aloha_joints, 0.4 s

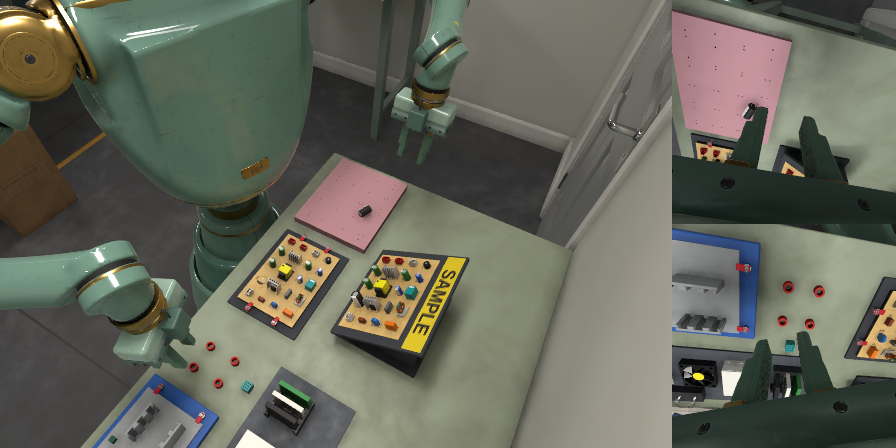R joints 23 62 -38 130 89 -102 42, 350 -273 921, 12 12 -99, -67 74 1, 26. L joints 3 75 -19 141 97 -96 12, 282 289 950, 4 -17 -98, 94 34 -3, 32. Torso joints 386. Base. Camera 707 -275 1585, -47 40 -79, 64 77 1
[0.055, 1.302, -0.334, 2.455, 1.698, -1.669, 0.205, 0.29, 0.409, 1.089, -0.667, 2.269, 1.560, -1.779, 0.736, 0.24, 0.386, 0.000, 0.000, 0.000]

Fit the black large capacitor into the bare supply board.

[0.082, 1.282, -0.354, 2.446, 1.704, -1.700, 0.217, 0.27, 0.416, 1.081, -0.670, 2.256, 1.563, -1.784, 0.731, 0.24, 0.386, -0.066, 0.000, 0.000]
